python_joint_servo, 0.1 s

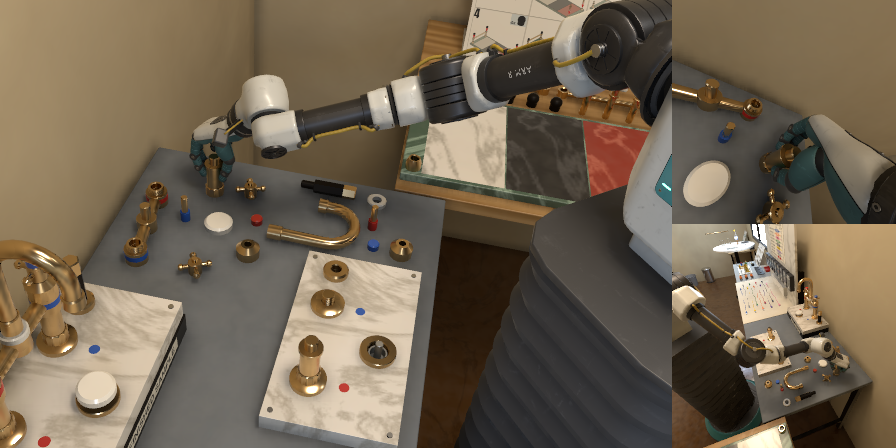R joints 1 50 60 24 -44 51, 347 -709 53, 0 0 -100, 53 -85 0, 22, tips 16 28 124, 24 65 125, 6 65 125, -10 40 58, -21 40 53. Torso joints 453. Base. Camera 701 304 938, -39 -62 -69, -88 46 8
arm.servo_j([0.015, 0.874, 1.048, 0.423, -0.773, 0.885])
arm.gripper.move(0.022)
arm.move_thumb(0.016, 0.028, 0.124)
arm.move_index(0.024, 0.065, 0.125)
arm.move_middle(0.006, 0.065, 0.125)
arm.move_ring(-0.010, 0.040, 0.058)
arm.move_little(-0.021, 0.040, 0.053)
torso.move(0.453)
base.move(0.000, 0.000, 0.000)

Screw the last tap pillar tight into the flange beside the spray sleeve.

arm.servo_j([-0.064, 0.952, 1.166, 0.472, -0.826, 0.953])
arm.gripper.move(0.008)
arm.move_thumb(0.017, 0.046, 0.118)
arm.move_index(0.023, 0.056, 0.122)
arm.move_middle(0.005, 0.056, 0.122)
arm.move_little(-0.021, 0.041, 0.052)
